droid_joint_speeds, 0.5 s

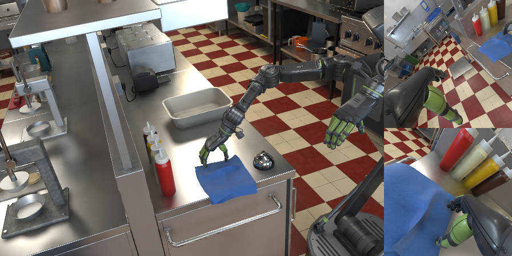R joints 89 27 -103 64 64 -52 55, 683 -181 915, 1 -1 -100, 100 -7 1, 80, tips 15 -1 124, 21 94 125, 4 94 125, -12 95 121, -28 96 107. L joints 124 63 -81 112 91 -96 49, 422 271 1230, 0 0 -100, -100 0 0, 96, tips 15 12 123, 21 -106 124, 4 -106 125, -13 -107 122, -28 -104 102. Torso joints 425. Camera 1050 969 1836, -20 -83 -52, -94 31 -12

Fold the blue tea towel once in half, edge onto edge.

[-0.02, -0.23, 0.04, -0.08, -0.08, -0.11, 0.14, 0.18, 0.000, 0.000, 0.000, 0.000, 0.000, 0.000, 0.000, 0.000, 0.000, 0.000, 0.000, 0.000, 0.000, 0.000, 0.000, 0.00, 0.00, 0.00, 0.00, 0.00, 0.00, 0.00, 0.00, 0.000, 0.000, 0.000, 0.000, 0.000, 0.000, 0.000, 0.000, 0.000, 0.000, 0.000, 0.000, 0.000, 0.000, 0.000, -0.001]
